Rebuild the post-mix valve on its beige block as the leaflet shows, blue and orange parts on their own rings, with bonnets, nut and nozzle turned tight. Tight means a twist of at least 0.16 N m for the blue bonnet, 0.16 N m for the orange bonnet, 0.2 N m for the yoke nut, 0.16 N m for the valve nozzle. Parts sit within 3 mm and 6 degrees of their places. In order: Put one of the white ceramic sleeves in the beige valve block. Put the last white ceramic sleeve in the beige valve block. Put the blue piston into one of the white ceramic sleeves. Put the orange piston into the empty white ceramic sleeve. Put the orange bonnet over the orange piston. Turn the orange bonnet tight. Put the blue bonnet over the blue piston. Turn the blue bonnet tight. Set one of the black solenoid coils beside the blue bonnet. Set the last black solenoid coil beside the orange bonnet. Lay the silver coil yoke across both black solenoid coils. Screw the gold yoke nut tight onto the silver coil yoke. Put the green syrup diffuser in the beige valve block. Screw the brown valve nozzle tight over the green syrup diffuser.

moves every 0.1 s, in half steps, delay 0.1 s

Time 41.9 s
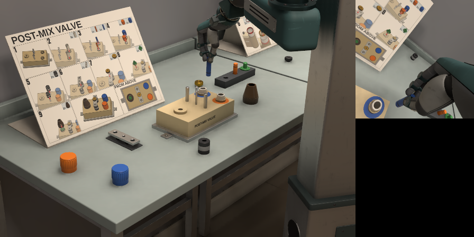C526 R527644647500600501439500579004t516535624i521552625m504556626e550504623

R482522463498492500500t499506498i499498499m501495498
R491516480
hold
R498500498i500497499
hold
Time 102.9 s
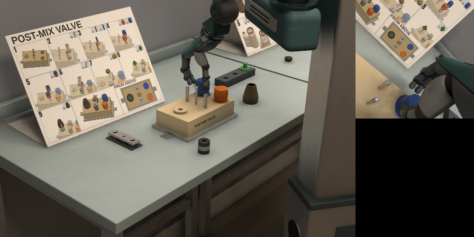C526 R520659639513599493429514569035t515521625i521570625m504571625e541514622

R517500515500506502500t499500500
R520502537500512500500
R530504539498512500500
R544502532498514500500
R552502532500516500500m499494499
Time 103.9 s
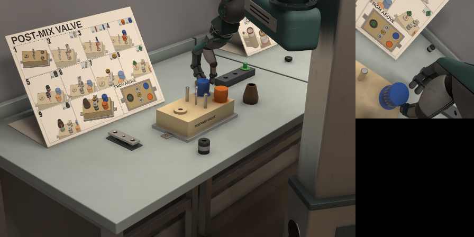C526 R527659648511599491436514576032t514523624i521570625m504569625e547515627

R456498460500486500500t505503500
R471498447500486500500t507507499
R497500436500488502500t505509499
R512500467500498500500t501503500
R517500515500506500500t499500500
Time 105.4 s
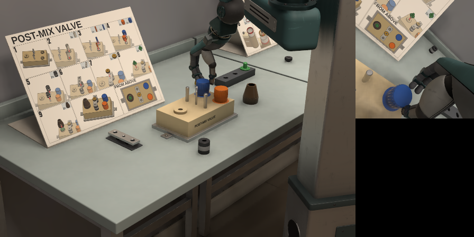C526 R526660646512599492435514575034t510521624i521569625m504570625e545515626

R471498447500486500500t507506500
R497500436500488500500t505509499
R513500469500498500500t501503500
R517500515500506502500t499500500
R520502537500512500500
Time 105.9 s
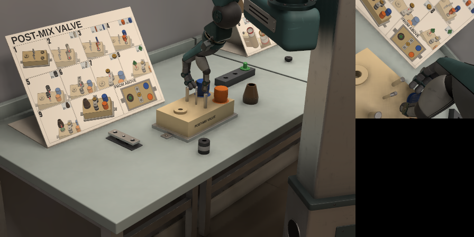C526 R522659635513599493428514568032t517524624i521571625m504571625e539515621

R530504537500512500500
R544502534500514500500m499495499
R550502532500516500500m499493499
R528502541498512498500m500494499
R498502548498506498500i499492499m500499500
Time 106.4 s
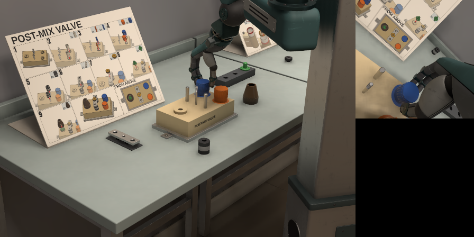C526 R528659643511599492435513575036t515523624i522577626m504571625e545515627

R488500539
Ri500499500m500502500
hold
Ri500501500
hold
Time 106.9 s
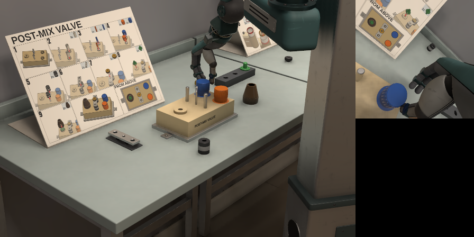C526 R528660650512599491438514577032t515523624i521570625m504571625e547516628

hold
R489500481500496500500
R478500461500490500500
R462498456500486500500
R454498460502484500500
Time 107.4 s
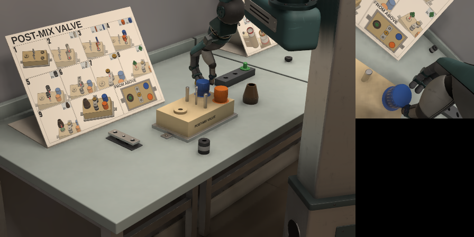C526 R526660646512599491435514575034t511521624i521570625m504571625e545516627

R469498447502486502500t506506500
R497500436500488500500t505508499
R512500467500498500500t502503500
R515500515500506500500t499500500
R518502537500512500500
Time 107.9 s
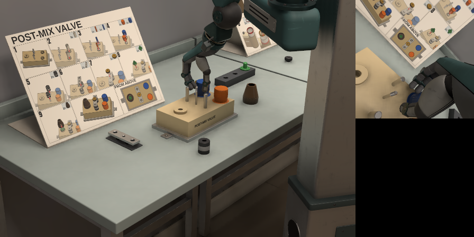C526 R522660635512599493428513568033t517524624i521570625m505572625e540515622

R530504539498512500500m499497500
R546502532500514500500m499495500
R550502532500516500500
R528502541498512498500m500494499
R496502546i499492500m500498500
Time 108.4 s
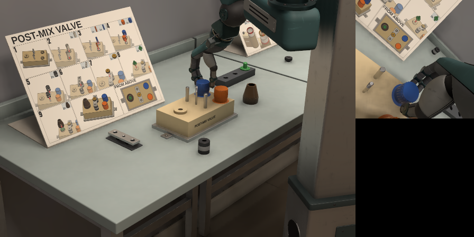C526 R529660644511599492436513576035t515523624i522576626m504570626e547516628

R477500517500496500500m500501500
R471500477500490500500i500499500
R464500460500486500500i500501500
R456498460500486500500t506503500
R471498447502486502500t507507500
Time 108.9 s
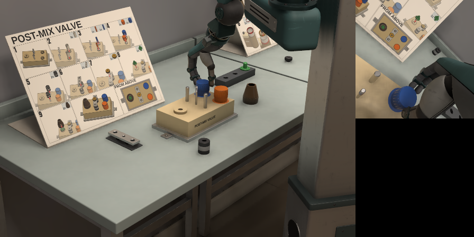C526 R524660644512599492433515573038t510517625i521570625m504570625e543516625

R495500438502488502500t506508499
R513500469500496500500t501503500
R517500515498506500500t499497500i500503500m500503500
R520500537498512500500t498496500m500503500
R526502535504506500500
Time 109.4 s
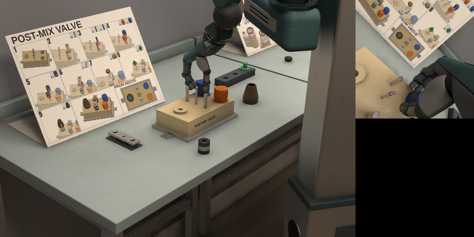C526 R522660636512599493429514569034t516523624i521571626m505573626e540516622

R519502519526474499500
R508504504552442495500t500502500i500498500m500498499
R500504494560430489500t500506499i500495499m500498499
R500506492551436483500t500511498i500493498m500497499
R500504496529462487500t501518495i500488497m500494498
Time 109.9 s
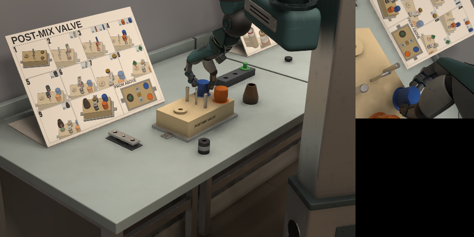C526 R525660641513595530409499542034t516523624i521571625m504574625e539523624

R500502500510488496500t502526492i500484496m500492498
R500500502498502502500t502527491i499483495m500493498
R498500502492510504500i499483495
R498498506478528509500t501527491i499482495m501492498
R500496510465546518500t502527491
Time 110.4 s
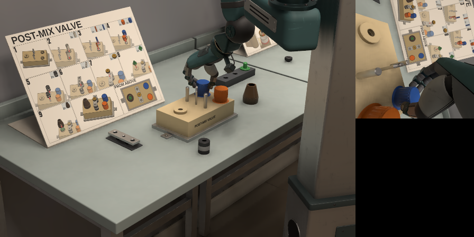C526 R525661641513592537406500534030t516525623i521569625m504571624e538523624

R501496512461558524500
R503498512463562526500
R504498510465564530500
R506498508470564534500
R506498506476564537500
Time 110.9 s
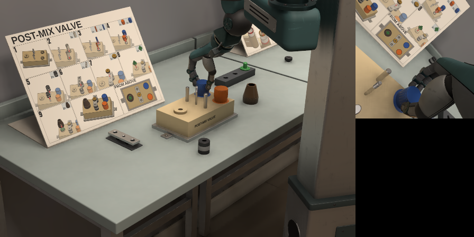C526 R525660642502600503433500574030t515525624i522569625m505571624e542520626

R508498506480558537500
R506498504487538525500
hold
hold
hold
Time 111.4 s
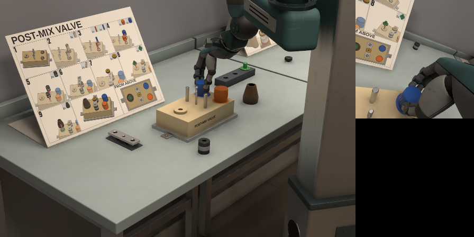C526 R525660642477597492466500594030t515525624i522569625m505571624e544523628

R500498500502494496500t502514497i499491498m500496500
R500498500505482488500t499500500i500499500m500499500
R496498498515458473500t499498500i500502500m500502500
R494498494526434461500t499497500i500503500m500504500
R492500490538416454500m500503500
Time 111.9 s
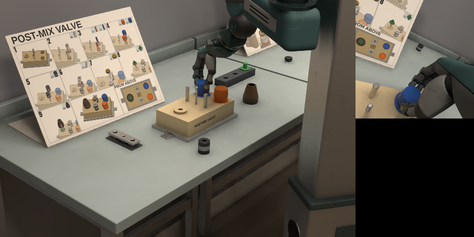C526 R525660642487599494453499588033t516523624i522571625m504572624e544521628

R491502488546412458500t499501500i500499500m500498500
R495504488548420466500t499500500m500496500
R499504488547434474500t500505500i499495500m500497501
R500502494529462485500t500500501i499495500m500497501
R500500498510488496500t500501500i499499500m500501500
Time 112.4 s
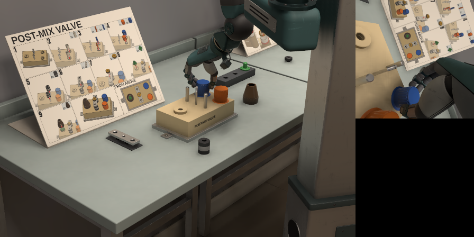C526 R525661641513592538406500533033t515523624i522571626m504572625e538524624

R500500500498502500500t500511497i499493498m500497498
R502500500492510502500t501523494i499487496m500494498
R500498504479528511500t501518496i500489497m500495499
R500496508465546518500t501518496i500488497m500494499
R500496510461558522500t502519495i500487497
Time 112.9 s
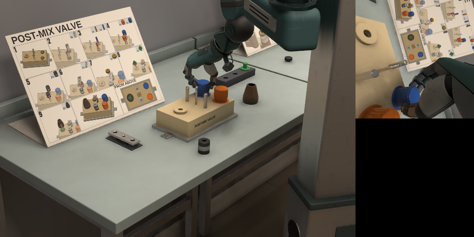C526 R525661641513595528410499544031t514524624i521569625m504571625e540521625

R502496510463562526500t503520494i499486496m500493498
R504496508467562530500t504522493
R504498506472562533500t504523493i499485496m500493498
R506498506476562537500t504526492i499483495m500492498
R508498504480558537500t504527491i499482494
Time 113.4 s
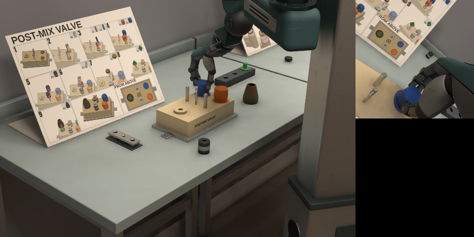C526 R525661642496600498442500581030t514525624i522569625m504570625e543520627

R506498502487538525500
hold
hold
Rt504525492i498483495
Rt503519494i498487496m501494498
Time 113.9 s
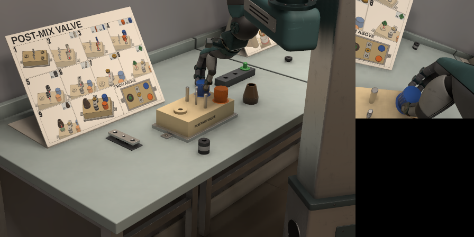C526 R525661642477597492467500594029t514525624i522569625m503570624e544523629

R500498500502492496500t501507499i499496499m500498500
R498498498505484488500t499499500i501501500m500501500
R496496498509470480500t499497500i501503500m500504500
R494498496515460473500t499497500i501503500m500504500
R494500496519454473500i500502500
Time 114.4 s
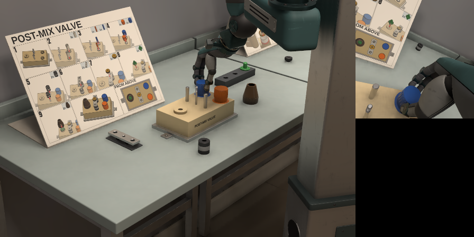C526 R525660642488599494453500588035t515522624i523572625m504572624e544520627

R494500494517454473500t500501500i498499500m501501501
R498498494499470474500t501507499i498496499m501499500
R506496496483490477500t501502500i499498500m500497501
R524496507483506485500t501505499i500496499m500499500
R539498520492512494500t501509498i499491498m500497499
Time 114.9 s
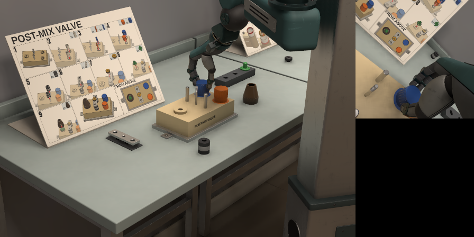C526 R525660642509599496432509573034t515524624i521573625m504574625e543517625

R524500537498512498500t501513497i499487497m500496498
R496502542t500509498i499486498m500497499
R477500515500498500500t499491502i500501501m500500501
R469500477500490500500t500487503
R460500462500486500500t503487502
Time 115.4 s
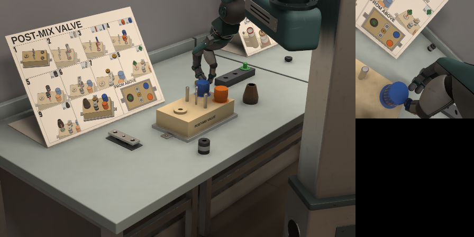C526 R527660648511599491437514576021t513532622i521565624m504570624e547516628

R456500456500486500500t510491502
R471498443500486502500t512500501
R497500434500488500500t507504500
R515500469500498500500t501505500
R517500517500508500500t498505499
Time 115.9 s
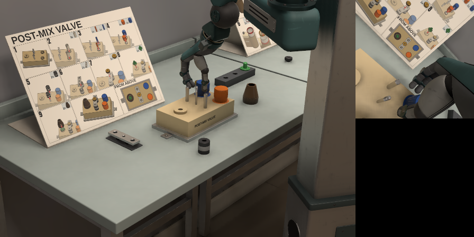C526 R521660636513599493428514568038t518517625i521571626m504571625e539516621

R518500537500512500500t497504499
R530502541500512500500m499500500
R548502538500514500500t499501500m498497500
R554500533500516500500m498494499
R528500541500512500500m499494499
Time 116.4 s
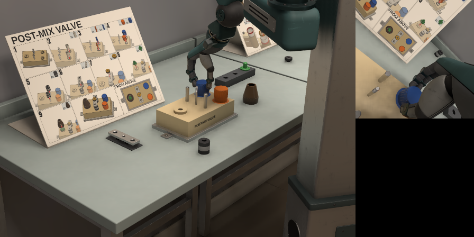C526 R526660642511599492433513573037t515523624i522575626m505574626e544516625

R496500544i499492499m500498499
R477500517500498500500m500501500
R473500479500490500500i500499500
R464500462500486500500m500501500
R456498460500484500500t506503500i500501500
